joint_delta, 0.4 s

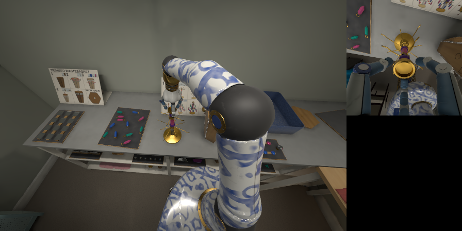R joints -47 22 -5 88 2 70 135, 405 326 1122, 0 0 -100, -5 -100 0, 57, tips 0 -37 146, 32 18 146, -32 18 147. Torso joints 590. Base. Head 20 52. Camera 11 177 1607, 58 21 -79, 34 -94 0

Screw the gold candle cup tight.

R564500586498465501028501t500500500i500500500m500500500
